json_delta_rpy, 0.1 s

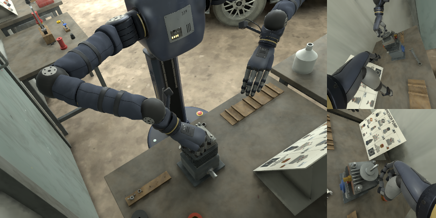R 525 -235 207, 0 1 -100, 71 71 0, 1, tips 15 35 107, 22 57 109, 6 44 70, -10 41 62, -22 41 56. L 440 75 247, 3 -19 -98, -47 87 -18, 96, tips 15 14 122, 21 -109 123, 4 -109 124, -13 -109 121, -28 -107 100. Base. Camera 896 -456 894, -63 25 -74, 52 84 -16

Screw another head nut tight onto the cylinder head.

{"right": {"grip": 0.00}}
